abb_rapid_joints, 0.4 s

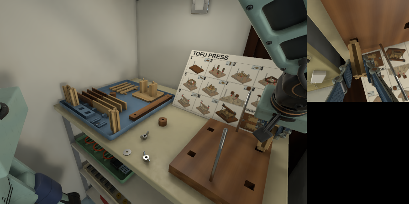R joints 48 58 26 78 25 27 -78, 702 -247 112, 60 23 -77, -35 94 1, 27. Torso joints 405. Base. Camera 232 -384 382, 45 77 -46, 87 -49 2
MoveAbsJ [47.8,57.7,26.3,78.2,25.3,26.8,-78.4], vmax, fine, tool0;
g_MoveTo 26.9;
Set_torso [405.1];
Set_base [0.0,0.0,0.0];

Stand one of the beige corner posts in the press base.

MoveAbsJ [47.8,57.9,26.4,78.3,25.1,26.8,-78.7], vmax, fine, tool0;
g_MoveTo 13.9;
Set_base [-0.1,-0.2,0.0];
